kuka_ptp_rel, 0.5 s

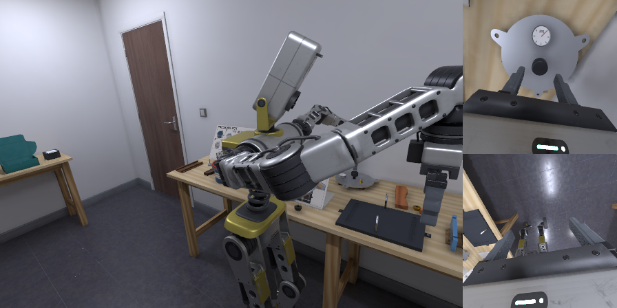R joints 111 32 -80 71 -79 115 -137, 499 -199 437, 0 0 -100, 0 -100 0, 110. L joints 55 100 -92 59 -64 62 -37, 184 721 108, 0 0 -100, -17 98 0, 60. Torso joints 471. Base. Camera 473 -724 699, -61 72 -33, 78 62 -9

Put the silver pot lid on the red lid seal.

R: PTP_REL {A1 0.00, A2 -0.05, A3 -0.01, A4 -0.06, A5 -0.01, A6 0.00, A7 -0.02}
L: PTP_REL {A1 -0.76, A2 -1.58, A3 -2.35, A4 -1.37, A5 2.36, A6 -2.33, A7 -1.13}
L: GRIP(49.7)
